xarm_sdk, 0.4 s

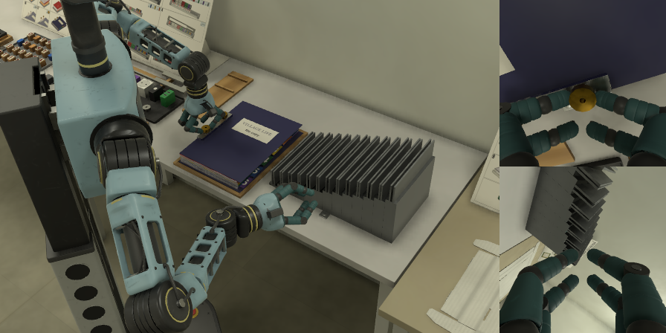R 442 -181 170, 96 23 -14, -5 65 76, 9, tips 19 -13 131, 19 13 131, -19 13 131, -19 -13 131. L 292 309 45, 0 0 -100, -96 -29 0, 19, tips 19 17 109, 19 -18 109, -19 -12 106, -19 12 106. Base. Camera 105 -1153 1211, 16 72 -67, 96 -27 -7
right.set_servo_cartesian([442.2, -180.6, 170.2, 100.3, 39.3, 110.1])
right.set_gripper_position(70)
right.move_thumb(18.5, -12.6, 130.9)
right.move_index(18.6, 12.8, 130.8)
right.move_middle(-18.6, 13.0, 130.8)
right.move_ring(-18.6, -12.9, 131.1)
left.set_servo_cartesian([291.7, 308.9, 45.3, 180.0, 0.1, -72.9])
left.set_gripper_position(146)
left.move_thumb(18.6, 17.5, 109.1)
left.move_index(18.6, -18.0, 109.3)
left.move_middle(-18.6, -12.0, 106.0)
left.move_ring(-18.6, 11.6, 105.9)
base.move(0.0, 0.0, 0.0)

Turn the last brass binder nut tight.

right.set_servo_cartesian([442.6, -180.7, 170.0, 100.3, 39.3, 110.1])
right.set_gripper_position(69)
right.move_thumb(18.5, -12.1, 130.5)
right.move_index(18.6, 12.2, 130.8)
right.move_middle(-18.6, 13.1, 130.8)
right.move_ring(-18.6, -12.3, 130.7)
left.set_servo_cartesian([310.1, 304.8, 45.5, 179.8, -0.1, -133.6])
left.set_gripper_position(32)
left.move_thumb(18.6, 12.3, 106.0)
left.move_index(18.6, -10.0, 104.7)
left.move_middle(-18.6, -11.3, 106.0)
left.move_ring(-18.6, 10.5, 104.8)
base.move(0.1, 0.1, 0.0)
